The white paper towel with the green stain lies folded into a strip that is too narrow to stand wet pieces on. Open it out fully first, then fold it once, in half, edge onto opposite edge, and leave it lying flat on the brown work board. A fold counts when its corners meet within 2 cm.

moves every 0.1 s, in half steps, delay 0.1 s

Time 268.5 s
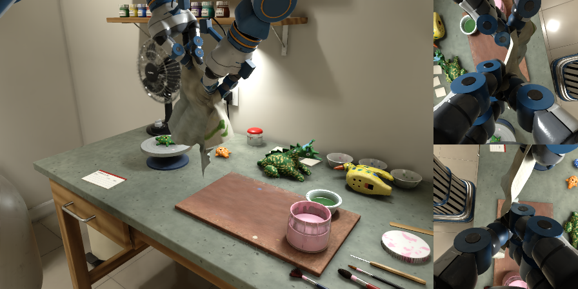C522 R498536416454576546562491578000t500497615i518507619m482509620e455468363 L485523431541589480426520436000t500504616i516491620m483492620e385481445

R500496500505500503500
hold
R498500500
hold
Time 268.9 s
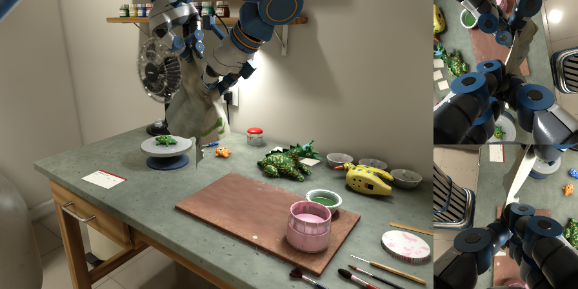C522 R498534416451573548562490578000t500497615i518507619m482509620e457469362 L485521431539591484426521436000t500504616i516491620m483492620e387480440

hold
hold
R498500498
hold
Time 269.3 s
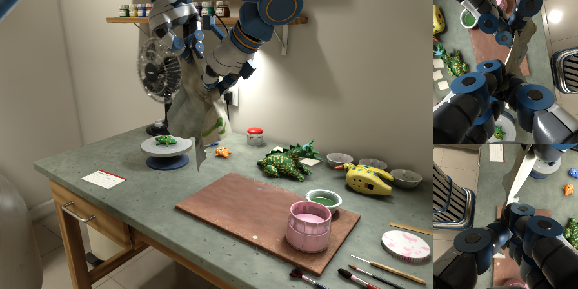C522 R498535416451573548562490577000t500497615i518507619m482509620e457469362 L485521431539591484426521436000t500504616i516491620m483492620e387480441

hold
hold
hold
hold
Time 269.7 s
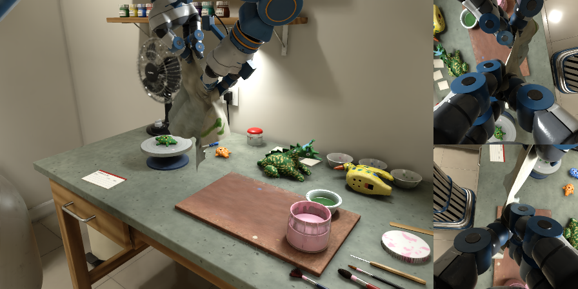C522 R498535416451573548562490577000t500497615i518507619m482509620e456469362 L485521431539591484426521436000t500504616i516491620m483492620e387480441

hold
hold
hold
hold
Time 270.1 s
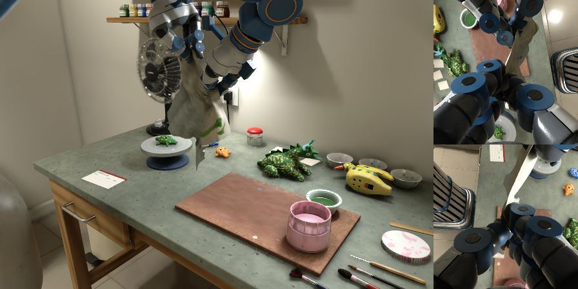C522 R498535416451573548562490577000t500497615i518507619m482509620e456469362 L485521431539591484426521436000t500504616i516491620m483492620e387480441

hold
hold
hold
hold
